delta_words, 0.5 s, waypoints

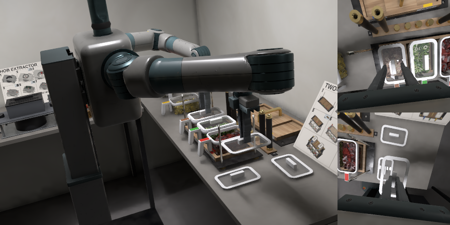R 191 620 1160, 0 100 0, 31 0 -95, 13. L 87 691 1625, 0 100 0, 32 0 -95, 50. Base. Camera 820, -5 39 92, 99 12 0

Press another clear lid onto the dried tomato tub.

R left 15 up 66 away 137 tipaway 0 close 13 L right 79 up 72 away 37 tipaway 0 close 10 B500500500
